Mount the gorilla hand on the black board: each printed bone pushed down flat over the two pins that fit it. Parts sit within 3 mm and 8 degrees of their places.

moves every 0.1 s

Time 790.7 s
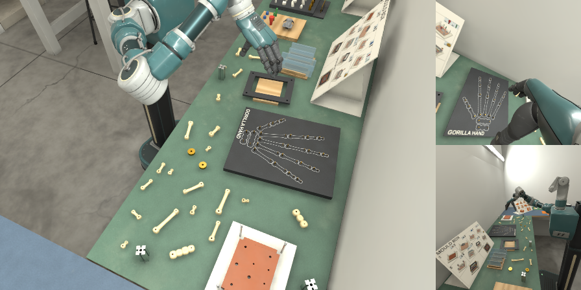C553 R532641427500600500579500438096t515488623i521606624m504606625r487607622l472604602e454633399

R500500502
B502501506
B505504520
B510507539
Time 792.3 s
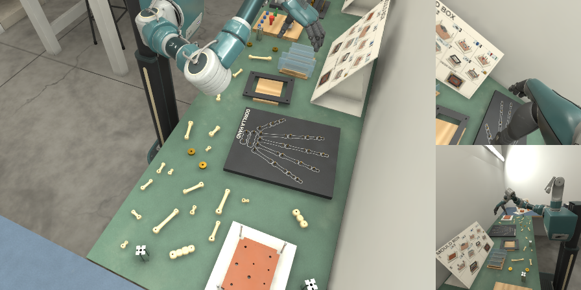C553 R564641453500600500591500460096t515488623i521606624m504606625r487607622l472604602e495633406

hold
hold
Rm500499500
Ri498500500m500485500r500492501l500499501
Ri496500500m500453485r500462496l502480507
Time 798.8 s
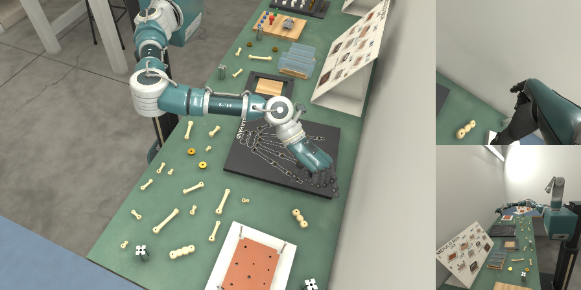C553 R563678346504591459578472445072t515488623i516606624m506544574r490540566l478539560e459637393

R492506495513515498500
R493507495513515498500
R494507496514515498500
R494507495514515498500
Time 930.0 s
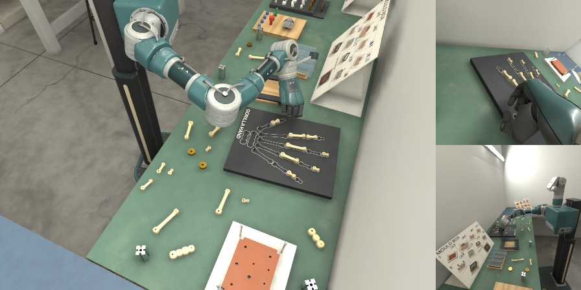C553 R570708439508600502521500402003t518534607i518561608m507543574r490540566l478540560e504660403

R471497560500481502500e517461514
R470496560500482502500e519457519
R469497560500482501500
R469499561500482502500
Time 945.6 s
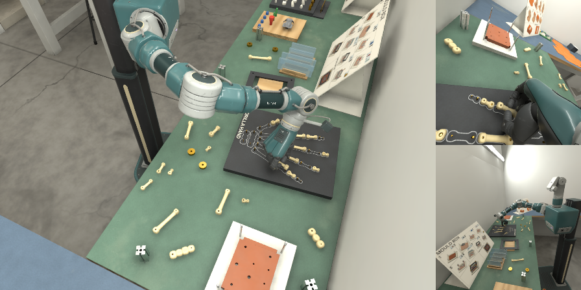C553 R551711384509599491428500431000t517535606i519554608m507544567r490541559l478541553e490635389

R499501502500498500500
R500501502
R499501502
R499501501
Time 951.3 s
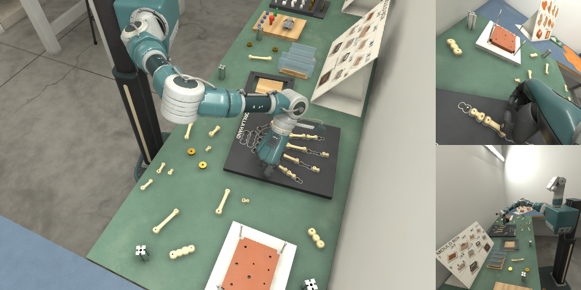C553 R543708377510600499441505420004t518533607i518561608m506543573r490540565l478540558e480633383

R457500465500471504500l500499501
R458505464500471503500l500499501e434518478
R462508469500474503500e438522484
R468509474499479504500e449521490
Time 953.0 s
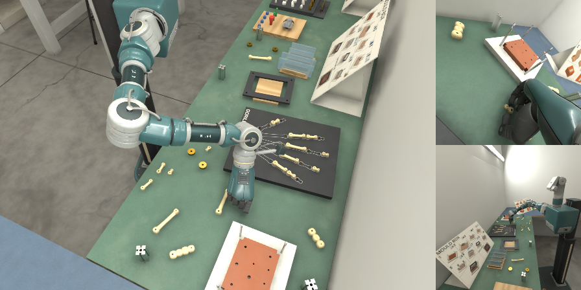C553 R522719356500600501490501401011t518528606i517566608m506543574r490540566l479540560e446643373

R499503501
R499501500
hold
R499500501
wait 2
Rt500505500i501496501
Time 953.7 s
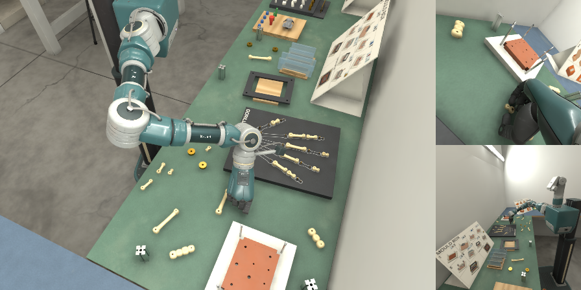C553 R522720356500600501490501401011t518528606i518565607m506543574r490540566l479540560e446643373

hold
Ri500495500
Rt500502500i500495500
Ri500495500
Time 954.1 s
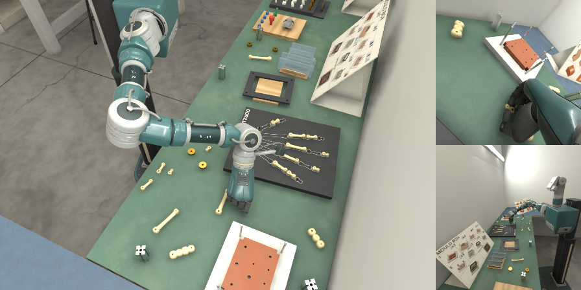C553 R522720356500600501490501401003t518533606i518560608m506543574r490540566l479540560e446643373

Rt500502500i501495500
Rt500503500i501495500
Rt500503500i501495500
Rt500500499i500499499
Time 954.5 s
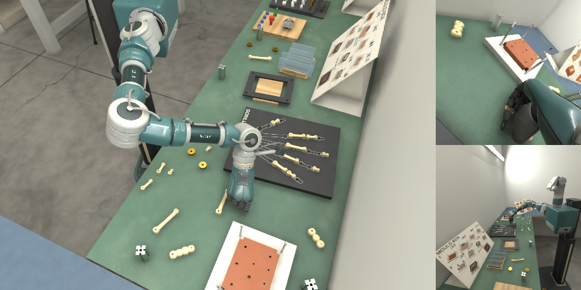C553 R522720356500600501490501401000t517535607i519556608m506543574r490540566l479540560e446643373

Rt500501498i500498498m500500497r500500497l500500498
hold
Rt500503499i500497500m500500497r500500497l500500497
Rm500500497r500500497
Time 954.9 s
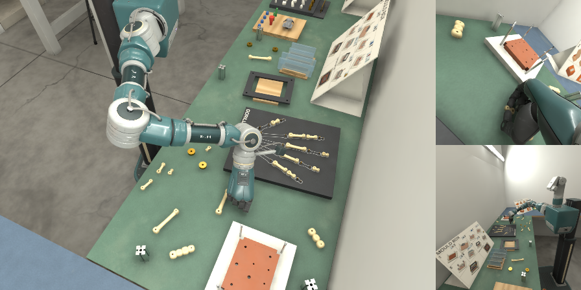C553 R522720356500600501490501401000t517535606i519556607m506543570r490540563l479540557e446643373

Rt501503499m500500497r500500497l500500498
Ri501497499m500500497l500500498
R499498502m500501498r500501498l500501498
R499495502
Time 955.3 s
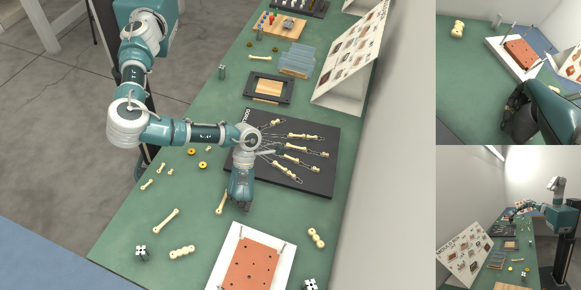C553 R522720356500600501490501400000t518535606i519555608m506544567r490541560l478540554e446643373

R499490501
R499486501
R499483501
R499485501
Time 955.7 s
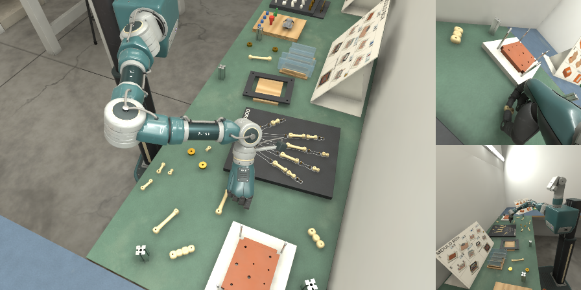C553 R522714356500600501490501400000t518535606i519555608m506544567r490541559l478541554e445643373

R500491501
R499497501
hold
hold
R505496504499503499500
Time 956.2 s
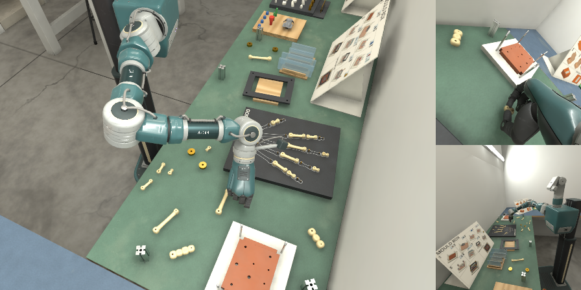C553 R522713356500600501490501401000t518535606i519555608m506544567r490541559l478541554e444643373

R513493507499506499500
R528489513499512498500e539488505
R540486517500518498500
R553486519499522498500
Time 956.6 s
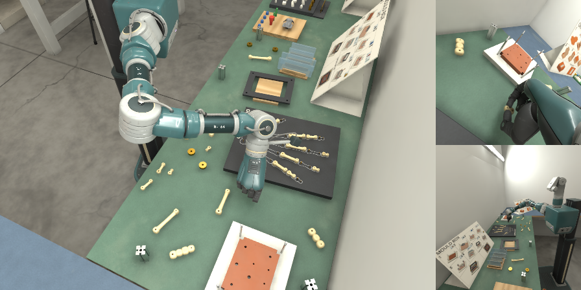C553 R532709360502600500475501403000t518535606i519555608m506544567r490541559l478541554e458639375

R558492519499524499500
R557499518499523499500
R551503518499521498500
R539506515499516498500
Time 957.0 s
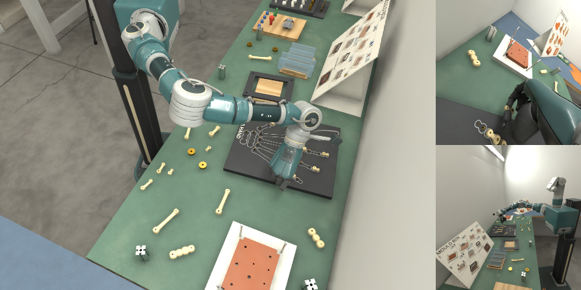C553 R555708367503600498446500416000t518535606i519555608m506544567r490541559l478541554e487638386

R528507512498512498500
R517506508498508498500
R510503507499505498500
R504501504499502498500
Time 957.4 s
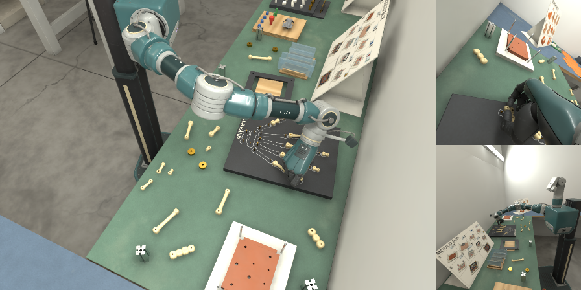C553 R564711371505600496435500424000t518535606i519555608m506544567r490541559l478541554e498642394

hold
hold
R499499500500500500500
R499499501e504497503
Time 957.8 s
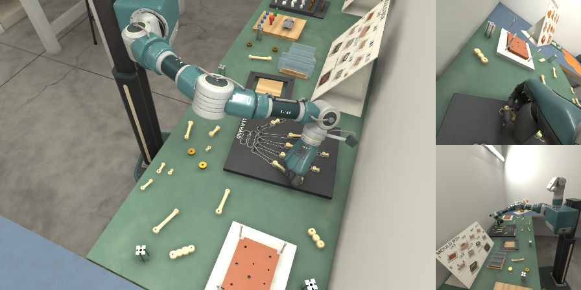C553 R565711371506600495435500424000t518535606i519555608m506544567r490541559l478541554e498642394

Re504497503
hold
hold
hold
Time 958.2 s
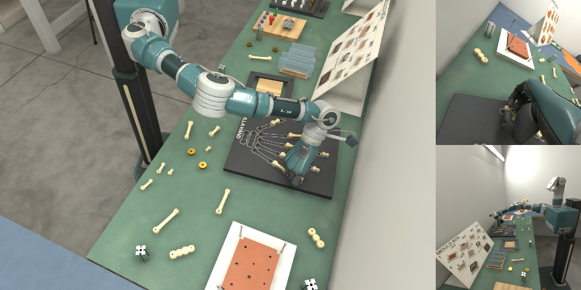C553 R565711371506600495435500424000t518535606i519555608m506544567r490541559l478541554e498641395

R500499502500504500500
R501500504500508500500
R501500504500507500500
R499501502
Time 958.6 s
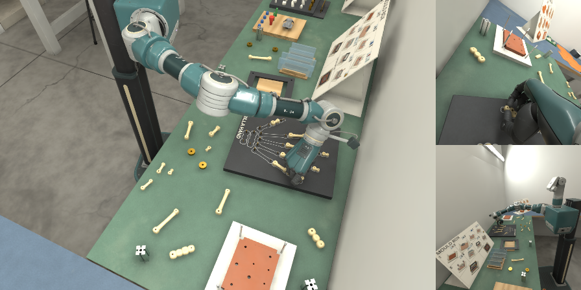C553 R566712372506600495429500430000t518535606i519555608m506544567r490541559l478541554e500642397

hold
R497501501
R497502502
R497503502
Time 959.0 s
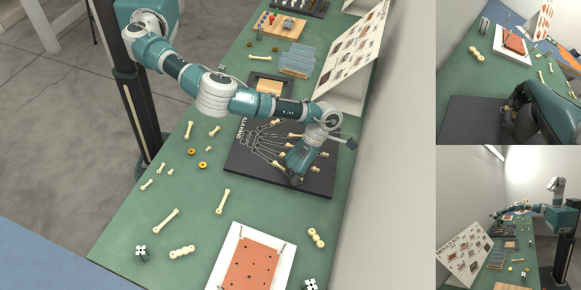C553 R565713372506600495429501430000t518535606i519555608m506544567r490541559l478541554e500642396

R498502502
R498502502
hold
hold
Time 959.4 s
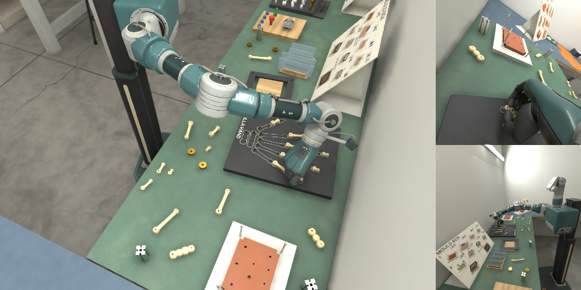C553 R565713372506600495429501430000t518535606i519555608m506544567r490541559l478541554e500642396

hold
R498499502498499498500
R498498502496499496500
R498498502t500502500i500497498
R499498502500499500500
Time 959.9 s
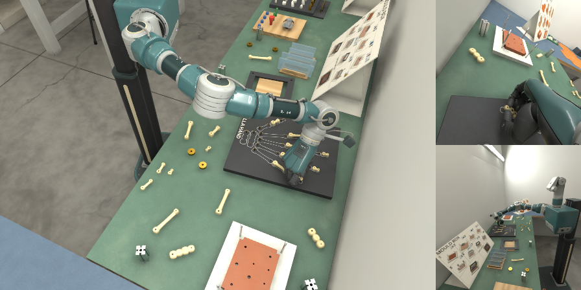C553 R565713372509599492430501429000t518535606i519555608m506544567r490541559l478541554e498642395

R499499502503499503500
R500500501504499505500
R500500501505499505500i500498499
R500500501504500504500m500500501r500500501
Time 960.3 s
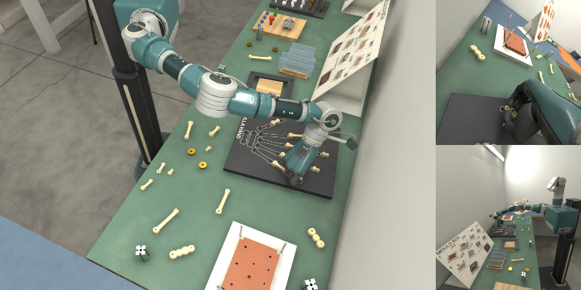C553 R565713372504600497431500428000t518534606i519555607m506544567r490541559l478541554e500643397

R499500501501500501500l500500501
R499500502498500498500
R499500502497500497500
hold
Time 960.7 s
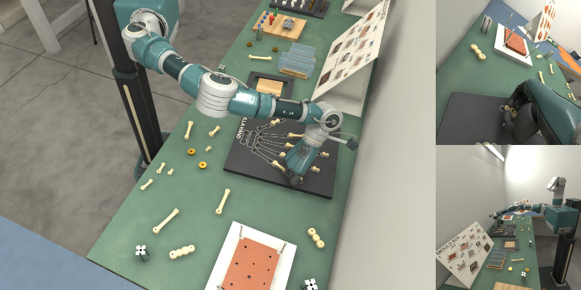C553 R565713372504600497430501428000t518535606i519555607m506544567r490541560l478541555e500643397

R499500501
hold
hold
R499497501498500498500
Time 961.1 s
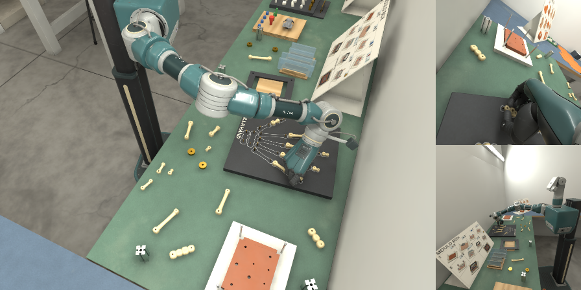C553 R565713372505600496430501428000t518535606i519555607m506544567r490541560l478541555e500643396

R499495500496500495500t500503499l501500499
R499495500496500496500m500500499r499501499
R499497500498500498500
R500499501
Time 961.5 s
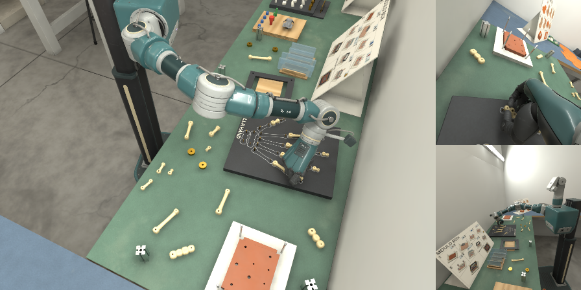C553 R565712371509599492430501428000t518535607i519555608m506544567r490542560l479541554e498642395

R499501500
R499501500
R499501500
R500501501
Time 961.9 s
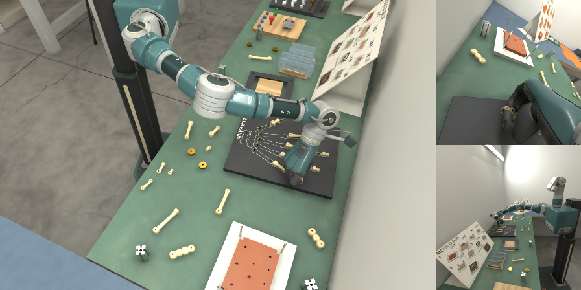C553 R565712371509599492430501428000t518535607i519555608m506544567r490542560l479541554e498642395

R499502502
hold
hold
hold
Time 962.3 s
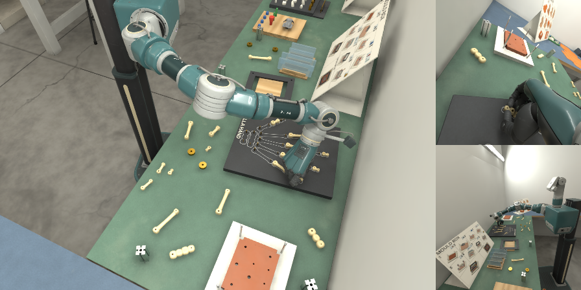C553 R565713371509599492430501428000t518535607i519555608m506544567r490542560l479541554e499642395

R499498501497500497500
R498497502495500495500
hold
R499498501499501499500
